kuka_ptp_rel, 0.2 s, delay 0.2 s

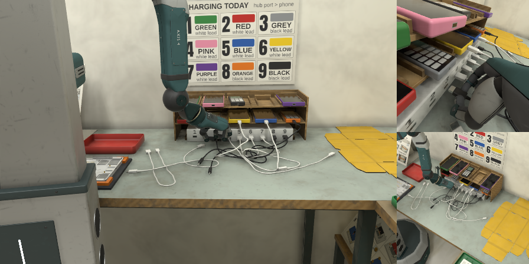R joints 69 65 115 -48 38, 280 -473 831, 44 -11 -89, -14 -99 6, 3, tips 19 34 107, 18 59 108, 7 45 63. Torso joints 766. Base. Camera -742 -263 1178, 95 -14 -29, -15 -99 -3

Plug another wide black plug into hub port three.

PTP_REL {A1 -0.02, A2 0.00, A3 -0.07, A4 0.09, A5 0.01}
GRIP(0.0)
